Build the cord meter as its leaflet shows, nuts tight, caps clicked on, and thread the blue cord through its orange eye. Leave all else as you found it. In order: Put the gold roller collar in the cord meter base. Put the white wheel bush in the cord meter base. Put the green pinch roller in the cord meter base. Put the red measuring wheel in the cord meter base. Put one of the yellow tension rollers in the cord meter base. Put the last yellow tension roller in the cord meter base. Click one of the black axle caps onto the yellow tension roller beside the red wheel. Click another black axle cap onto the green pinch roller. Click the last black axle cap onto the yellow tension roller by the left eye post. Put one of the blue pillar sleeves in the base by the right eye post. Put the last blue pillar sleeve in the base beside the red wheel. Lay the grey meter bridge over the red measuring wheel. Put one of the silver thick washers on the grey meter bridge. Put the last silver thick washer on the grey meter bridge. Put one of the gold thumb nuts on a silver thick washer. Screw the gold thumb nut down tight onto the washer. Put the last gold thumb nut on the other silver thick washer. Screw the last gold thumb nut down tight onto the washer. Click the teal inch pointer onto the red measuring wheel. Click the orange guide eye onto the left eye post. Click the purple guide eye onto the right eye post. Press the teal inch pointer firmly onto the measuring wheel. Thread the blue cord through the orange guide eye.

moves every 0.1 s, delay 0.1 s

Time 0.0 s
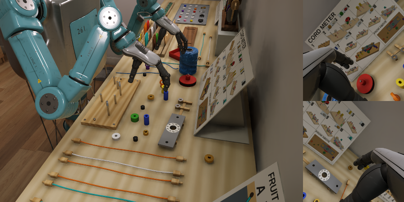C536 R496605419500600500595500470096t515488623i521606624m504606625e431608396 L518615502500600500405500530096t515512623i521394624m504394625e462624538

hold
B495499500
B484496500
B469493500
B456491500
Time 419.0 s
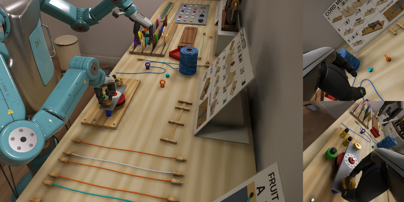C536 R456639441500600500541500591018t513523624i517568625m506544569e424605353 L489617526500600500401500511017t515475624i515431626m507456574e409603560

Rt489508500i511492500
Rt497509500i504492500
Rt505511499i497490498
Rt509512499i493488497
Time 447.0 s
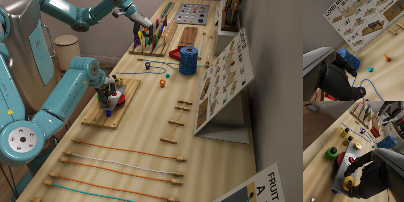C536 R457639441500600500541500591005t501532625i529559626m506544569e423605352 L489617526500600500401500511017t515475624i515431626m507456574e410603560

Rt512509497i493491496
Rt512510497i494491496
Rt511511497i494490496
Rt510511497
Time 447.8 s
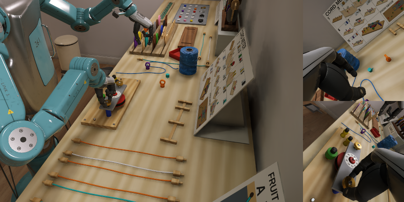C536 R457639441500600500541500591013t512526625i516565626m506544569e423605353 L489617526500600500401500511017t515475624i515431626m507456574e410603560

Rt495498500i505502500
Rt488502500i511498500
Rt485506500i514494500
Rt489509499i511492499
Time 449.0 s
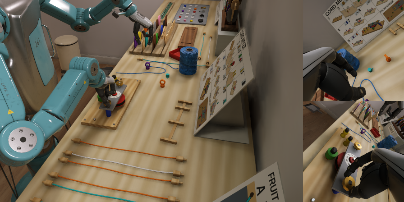C536 R456639441500600500541500591004t501533624i529559625m506544569e423605353 L489617526500600500401500511017t515475624i515431626m507456574e410603560

Rt512507499
Rt512508498i494492496
hold
Rt511509498i495491496
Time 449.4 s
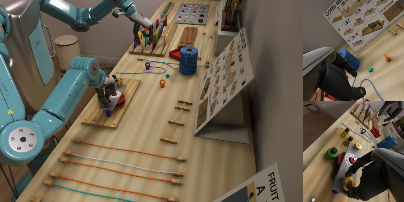C536 R456639441500600500541500591007t503531624i525561626m506544569e423605353 L489617526500600500401500511017t515475624i515431626m507456574e409603560

Rt504498500i498501500
Rt502496500i500503500
Rt502495501i502504500
Rt499498501i503502500
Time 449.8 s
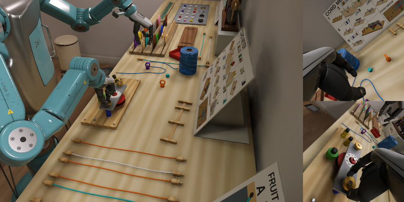C536 R456639441500600500541500591012t504527624i523565625m506544569e423605353 L489617526500600500401500511017t515475624i515431626m507456574e410603560

Rt495501500i505499500
Rt493504500i507496500
Rt493506500i506494500
Rt498506500i503494499
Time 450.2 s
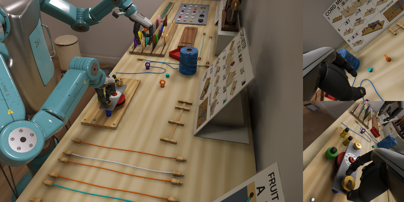C536 R457639441500600500541500591014t502526624i527566625m506544569e423605352 L489617526500600500401500511017t515475624i515431626m507456574e410603560

Rt504509500i497492499
Rt509511499i494489497
Rt509511499i493489497
Rt510506499i495492497
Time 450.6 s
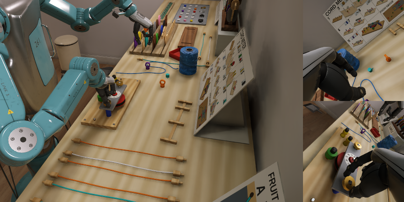C536 R456639441500600500541500591002t500534624i530558625m506544569e423605353 L489617526500600500401500511017t515475624i515431626m507456574e410603560

hold
hold
Ri495492497
Rt509507500
Rt510507500
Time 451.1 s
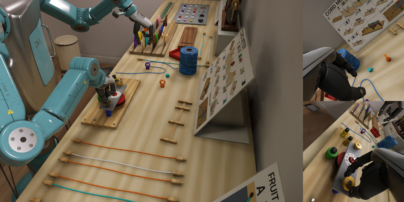C536 R456639441500600500541500591004t501533624i528559625m506544569e423605353 L489617526500600500401500511017t515475624i515431626m507456574e410603560

Ri496492497
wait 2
Rt501497500i501502500
Rt499495500i503504500
hold
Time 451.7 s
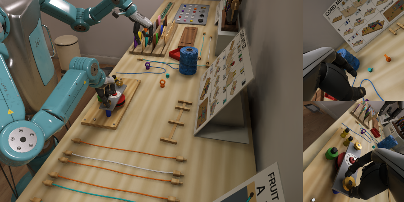C536 R456639441500600500541500591005t501532624i527560625m506544569e423605352 L489617526500600500401500511017t515475624i515431626m507456574e410603560

Rt498499500i503501500
Rt497501500i503499500
Rt497503500i503498500
Rt499503500i501497499
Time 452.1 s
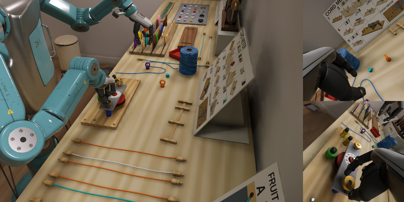C536 R457639441500600500541500591010t499529624i531563625m506544569e423605352 L489617526500600500401500511017t515475624i515431626m507456574e410603560

Rt503506500i498494499
Rt507509500i494491498
Rt510511499i493489497
Rt510507500i494492498
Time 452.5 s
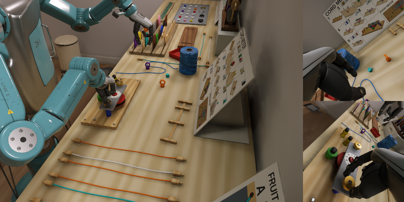C536 R456639441500600500541500591003t500534624i531558625m506544569e423605353 L489617526500600500401500511017t515475624i515431626m507456574e410603560

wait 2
R500501500
hold
Ri496492497
hold
Rt510507499
Ri496492497
Rt507508499
Rt502503500i500497499
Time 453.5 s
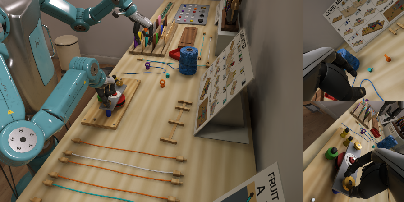C536 R456639441500600500541500591004t501533624i528559625m506544569e423605352 L489617526500600500401500511017t515475624i515431626m507456574e409603560

Rt498497500i503502499
Rt499496501i503504500
Rt503493500i498506500
Rt509492500i492507500
Rt513493500i487506500
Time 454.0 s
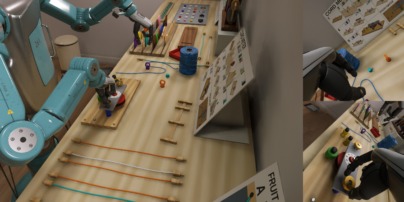C536 R456640441500600500541500591009t500529624i530563625m506544569e423605352 L489617526500600500401500511017t515475624i515431626m507456574e410603560

Rt501500500i499500500
Rt500501500i500501500m500500501
Rt506500500i496503500m500499505
hold
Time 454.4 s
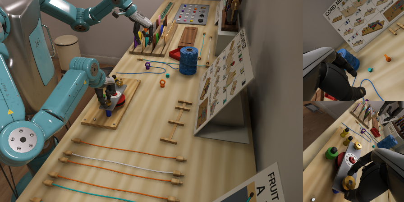C536 R456640441500600500541500591016t507525624i523567625m506544569e423605353 L489617526500600500401500511017t515475624i515431626m507456574e410603560

Rt507507500i494501500
Rt502506500i497498500
Rt501501500i499497500m500500501
Ri499496500
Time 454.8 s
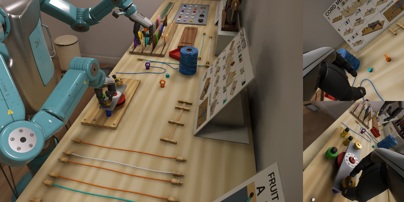C536 R456640441500600500541500591015t515527625i516570625m506543574e423605352 L489617526500600500401500511017t515475624i515431626m507456574e410603560

Ri500496500
Ri500496500
Rt500502500i500499500
Rt501507499i501496499m500500499
Rt501512497i501491497m500500497
Rt501515496i501487496
Rm500500497
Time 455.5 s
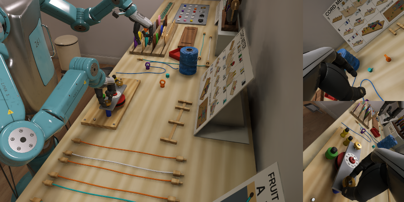C536 R456640441500600500541500591012t515527625i515565625m506543572e423605353 L489617526500600500401500511017t515475624i515431626m507456574e410603560

Ri502488497m500500497
Rm500500497
Rm500500497
hold
Rm500500497
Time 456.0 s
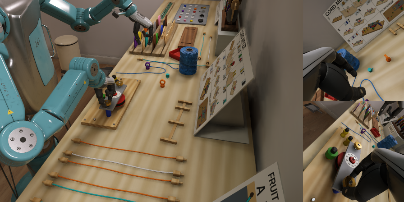C536 R456640441500600500541500591012t515527624i515565625m507544568e423605352 L489617526500600500401500511017t515475624i515431626m507456574e410603560

hold
Rm500500497
hold
hold
Rt501512497i502489497m500500501
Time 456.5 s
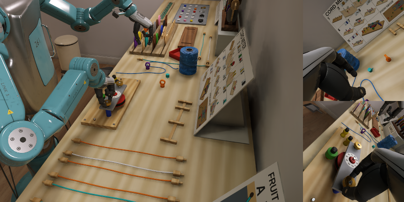C536 R456640441500600500541500591012t515527624i515565625m507544564e423605352 L489617526500600500401500511017t515475624i515431626m507456574e410603560

Rt500499500i500501500m500500503
Rt499495500i500505500
Rt495496500i504504500m500500503
Rt489500500i511500500m500500503
Rt485506500i514495500
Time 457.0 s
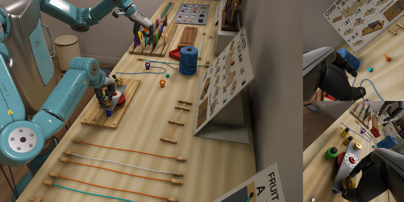C536 R456640441500600500541500591018t512523625i518569625m507543568e423605353 L489617526500600500401500511017t515475624i515431626m507456574e410603560

Rt487508500i513492500m500500502
Rt495509500i505491500
Rt505512499i497489498m500500501
Rt511514499i492486496m500500501
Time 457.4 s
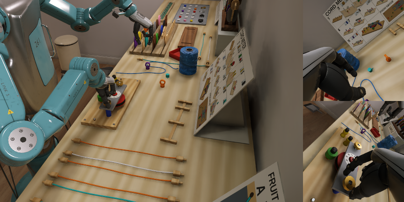C536 R456640441500600500541500591005t498532625i532560625m507543570e423605353 L489617526500600500401500511017t515475624i515431626m507456574e410603560

Rt513509499i493490496
hold
Rt512508499i493491496m500500501
Rt513509498
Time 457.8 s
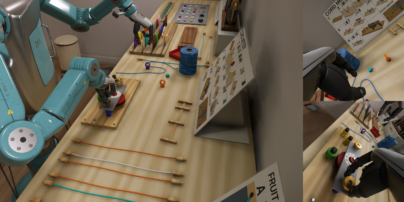C536 R456640441500600500541500591003t501533625i528559625m507543571e423605352 L489617526500600500401500511017t515475624i515431626m507456574e410603560

Rt514509498i493491496
Rt516510497i493490495
Rt517510497i493490496
Rt517512497i494489496
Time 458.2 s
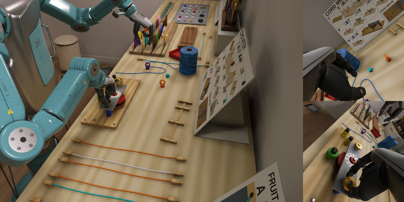C536 R456640441500600500541500591006t502532624i523561625m507543572e423605353 L489617526500600500401500511017t515475624i515431626m507456574e409603560

hold
Rt512498501i496502500
Rt511496501i497504500
Rt510495500i498506500
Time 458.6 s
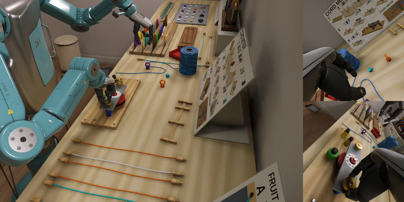C536 R456640441500600500541500591013t509526625i516566626m507543572e423605353 L489617526500600500401500511017t515475624i515431626m507456574e409603560

Rt502497500i501503500
Rt493500500i508501500
Rt486504500i514496500
Rt484508500i515492500
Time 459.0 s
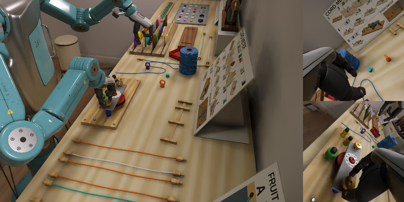C536 R456640441500600500541500591018t510523625i520569626m507543572e423605352 L489617526500600500401500511017t515475624i515431626m507456574e410603560

Rt490509499i509491499
Rt500511499i500490498
Rt509514499i494487497
Rt512514499i492487496
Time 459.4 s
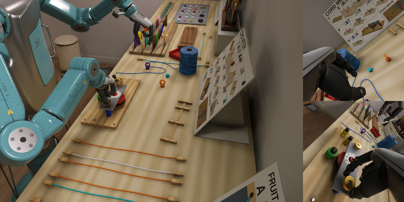C536 R456640441500600500541500591003t499533624i531559625m507543572e423605353 L489617526500600500401500511017t515475624i515431626m507456574e410603560

Rt513509500i493490497
Rt513509499i493490496
Rt513510498i493490496
Rt513510497i493490495
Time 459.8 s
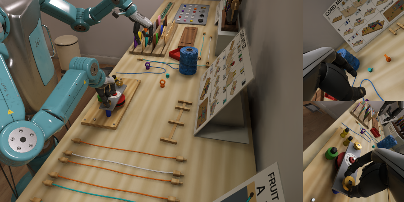C536 R456639441500600500541500591005t502532625i528560626m507543572e423605353 L489617526500600500401500511017t515475624i515431626m507456574e409603560

Rt515511497i493490495
Rt516511496i494489495
Ri494488496
Rt515513496
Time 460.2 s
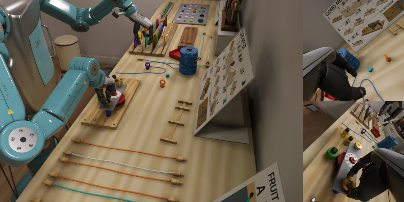C536 R456640441500600500541500591009t505529624i521563625m507543572e423605353 L489617526500600500401500511017t515475624i515431626m507456574e409603560

hold
Rt510511498i499490497
Rt510502500i498499499
Rt511495501i498505500
Rt510495501i498505500
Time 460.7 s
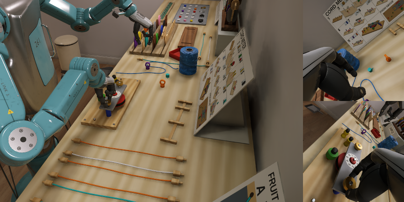C536 R456640442500600500541500591011t506528624i516565625m507543572e423605353 L489617526500600500401500511017t515475624i515431626m507456574e410603560

Rt505497500
Rt500499500i500502500
hold
Rt501500500i500499500
Rt500501500i500501500m500500501
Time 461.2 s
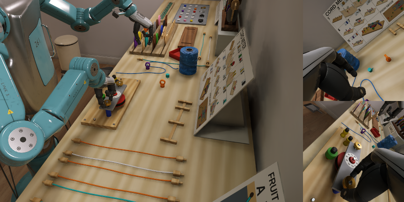C536 R456640441500600500541500591019t516523624i515570625m507543573e423605353 L489617526500600500401500511017t515475624i515431626m507456574e410603560

Rm500500502
Ri500501500
Rt499498500i500502500m500500502
hold
R500501500
Rt500499500
R500501500
R500501500
hold
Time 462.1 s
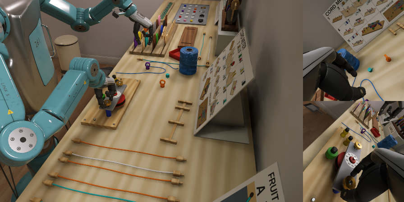C536 R456640441500600500541500591021t515521624i515572626m507543574e423605353 L489617526500600500401500511017t515475624i515431626m507456574e410603560

R500501500
hold
R500501500
hold
R500501500
R500501500
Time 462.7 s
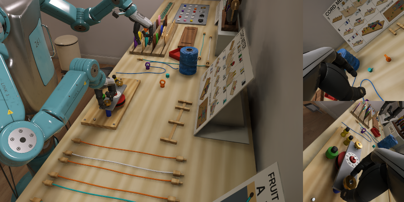C536 R456640441500600500541500591021t515521624i515572626m507543574e423605353 L489617526500600500401500511017t515475624i515431626m507456574e410603560

R500501500
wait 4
R500499500
R500498500
R500498500
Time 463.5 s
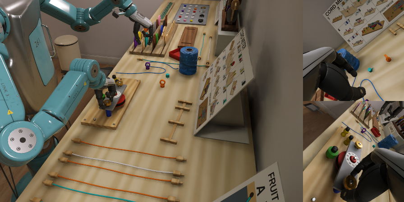C536 R456641441500600500541500591021t515521624i515572626m507543574e423605353 L489617526500600500401500511017t515475624i515431626m507456574e410603560

R500498500
R500498500
hold
hold
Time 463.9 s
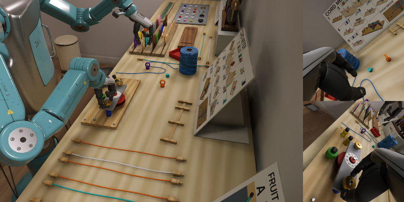C536 R456640441500600500541500591021t515521624i515572626m507543574e423605353 L489617526500600500401500511017t515475624i515431626m507456574e410603560

hold
Rt500505500i500494500
hold
Rt500505500i500494500
Rt500499500i500494500
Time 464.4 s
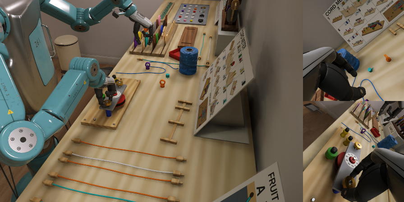C536 R456640441500600500541500591016t515525625i515568626m507543574e423605353 L489617526500600500401500511017t515475624i515431626m507456574e410603560

Rt500502499i500497499
Rt500508498i501492498m500500498
R500500500t501513497i502489496m500500497
Rt501510498i502491497m500500497
Rm500500497
Rt500511498i501489498m500500497
Rt500512497i501488497m500500497
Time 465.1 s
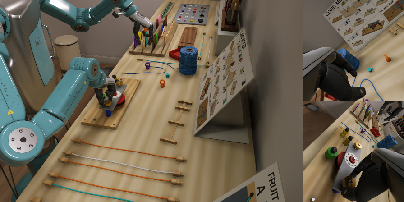C536 R457640441500600500542500591014t516526624i516565625m507544571e423605353 L489617526500600500401500511017t515475624i515431626m507456574e410603560

Rt501513497i502487497m500500497
Ri502487496m500500497
Rm500500497
Rt500513497m500500497
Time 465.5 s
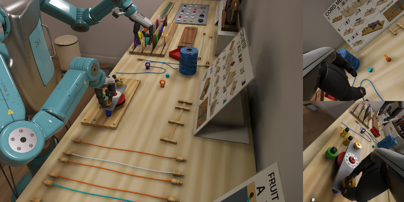C536 R457640441500600500542500591013t516526624i515565625m507544567e423605353 L489617526500600500401500511017t515475624i515431626m507456574e410603560

hold
Rm500501498
hold
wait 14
R500500500500503500500
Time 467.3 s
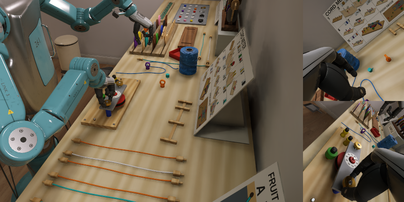C536 R457640441500600500542500591014t516526624i515565625m507545563e423605353 L489617526500600500401500511017t515475624i515431626m507456574e410603560

R500500500500509500500
R500499500500514500500
R500499500500516500500
R500500500500516500500
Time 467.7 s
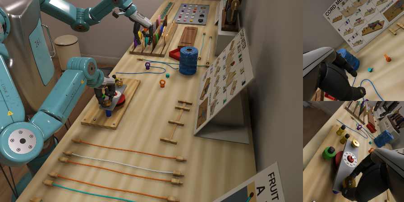C536 R456640441500600500552500586013t514526624i515564625m507545563e422607354 L489617526500600500401500511017t515475624i515431626m507456574e409603560

R500500500500516500500t504513497
R501500499500516500500
R500499500500516500500t507513497
R500499500500516500500
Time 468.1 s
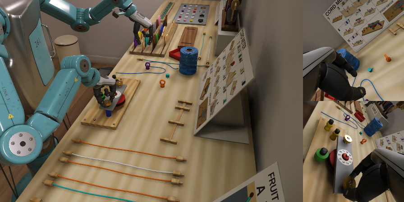C536 R457640441500600500570500571013t512527624i515564625m507545563e418612357 L489617526500600500401500511017t515475624i515431626m507456574e410603560

R500500500500494500500
hold
hold
R500500500
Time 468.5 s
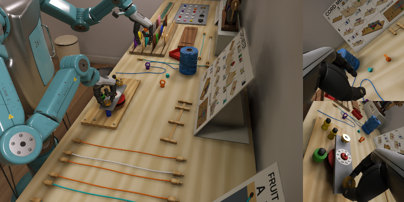C536 R457640441500600500571500571013t514526624i515564625m507545563e418612357 L489617526500600500401500511017t515475624i515431626m507456574e410603560

hold
Rt503507499i501495499
Rt499500500i500500501
Rt500499500i500501500
Rt501498500i500501500
Rt501498500i500502499
Rt501498500i500503500
Rt500498500
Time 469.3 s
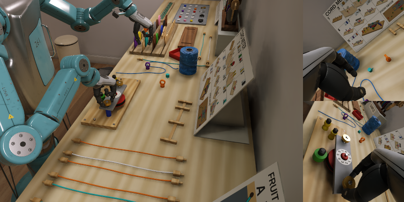C536 R457640441500600500571500571017t514524624i516566625m507545563e418612357 L489617526500600500401500511017t515475624i515431626m507456574e410603560

Ri500503500m500499504
Rt501500500m500499507
Rt501500500i500502500m499499507
Rm499500506
Rm500500504
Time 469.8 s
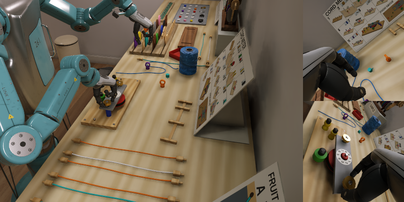C536 R457640441500600500571500571019t515522624i515570625m507543570e418612357 L489617526500600500401500511017t515475624i515431626m507456574e410603560

Rm500500502
Rm500500502
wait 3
R500500500500499500500
hold
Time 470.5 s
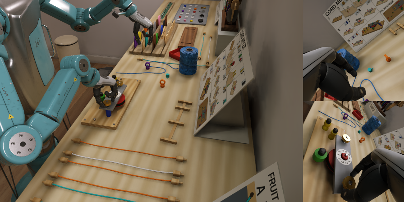C536 R457640441500600500571500571020t515522624i516571625m506543574e418612357 L489617526500600500401500511017t515475624i515431626m507456574e410603560

R500500500500499500500
R499500500500499500500
hold
hold
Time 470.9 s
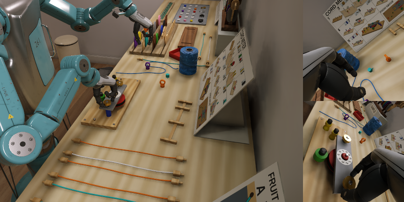C536 R456640441500600500570500572020t515522624i516571625m506543574e418611357 L489617526500600500401500511017t515475624i515431626m507456574e410603560

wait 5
Rt500505500i499496500
hold
Rt500505500i500495500
Rt500499500i500495500
Rt500499500i500495500
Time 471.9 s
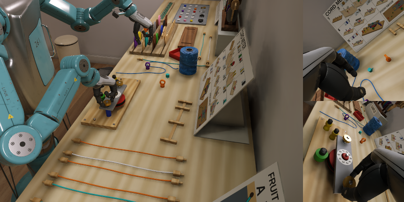C536 R456640441500600500570500572014t515526624i515567625m506543574e418611357 L489617526500600500401500511017t515475624i515431626m507456574e410603560

Rt500503499i500498499
Rt501509498i501494498m500500498
R500500500t501513497i502489497m500500497
Rt501514497i502488497m500500497
Rm500500497
Rm500500497
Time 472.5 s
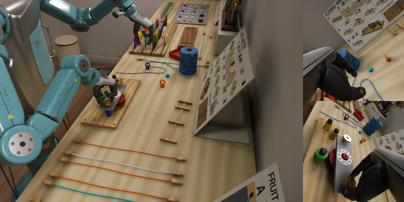C536 R456640441500600500570500572012t515527624i515565625m506543572e418611357 L489617526500600500401500511017t515475624i515431626m507456574e410603560

Rm500500497
Rm500500497
hold
Rm500500497
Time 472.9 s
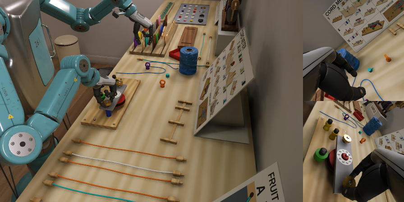C536 R456640441500600500570500572012t515527624i515565625m506543567e418611357 L489617526500600500401500511017t515475624i515431626m507456574e410603560

hold
Rm500500497
hold
hold
Rm500501499
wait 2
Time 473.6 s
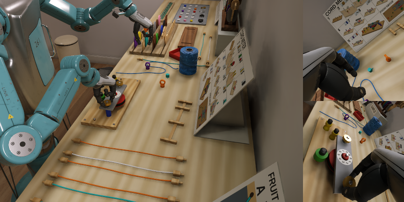C536 R456640441500600500570500572012t515527624i515565625m507544563e418611357 L489617526500600500401500511017t515475624i515431626m507456574e410603560

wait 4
R500500500500502500500
R500500500500506500500
R500500500500509500500
R500500501500510500500
